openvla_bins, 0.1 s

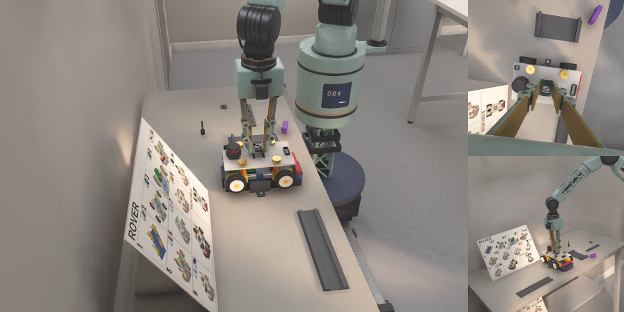R 68 -38 1198, 3 81 58, 99 -8 7, 35. Base. Camera 798, -3 -81 -58

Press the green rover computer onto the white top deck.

128 130 130 128 128 128 33 128 128 128
